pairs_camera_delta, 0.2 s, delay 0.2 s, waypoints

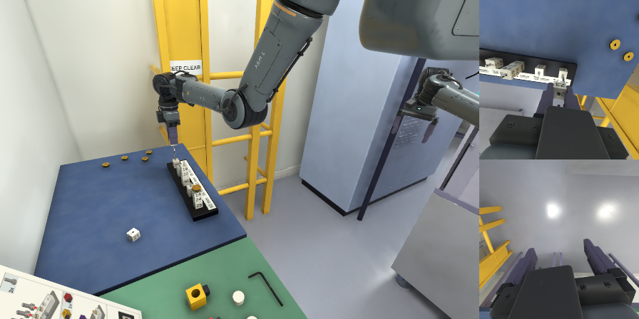R 653 -96 894, -3 87 50, 64 40 -65, 94. L -256 -77 894, -3 87 50, -44 -46 77, 24. Base. Camera 538, 3 -87 -50

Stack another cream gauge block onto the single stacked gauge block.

R: position x=+0 y=+0 z=+0 | L: position x=-4 y=+4 z=+16 rotation rx=+0.1 ry=-1.2 rz=-0.8 grip=-24 | base forward=+0 left=+1 turn_left=+0.0
